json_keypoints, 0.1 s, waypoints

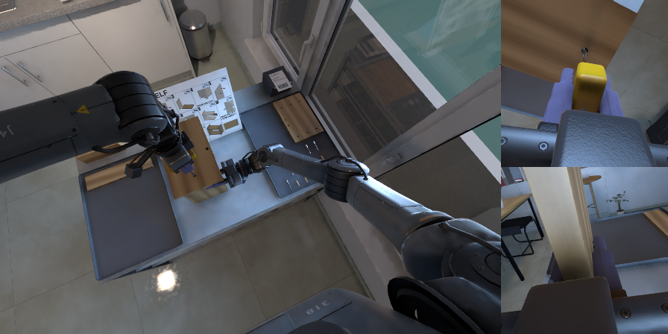R 460 43 196, 1 100 1, 100 -1 -1, 20. L 462 62 418, -1 0 -100, -98 -21 1, 26. Base. Camera 209 -21 966, 30 -13 -94, -40 -92 0
{"right": {"points": [459.3, -76.9, 194.5, 440.3, 43.2, 196.1, 480.5, 42.9, 195.8]}, "left": {"points": [463.1, 62.2, 538.5, 439.9, 57.0, 418.7, 484.4, 66.7, 418.3]}, "base": [0.0, 0.0, 0.000]}

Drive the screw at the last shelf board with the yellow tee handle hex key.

{"right": {"points": [460.8, -76.8, 196.9, 450.7, 43.2, 195.9, 470.7, 43.2, 195.8]}, "left": {"points": [461.4, 62.3, 531.8, 451.3, 63.2, 411.9, 471.3, 61.6, 411.8]}, "base": [0.1, -0.3, 0.000]}
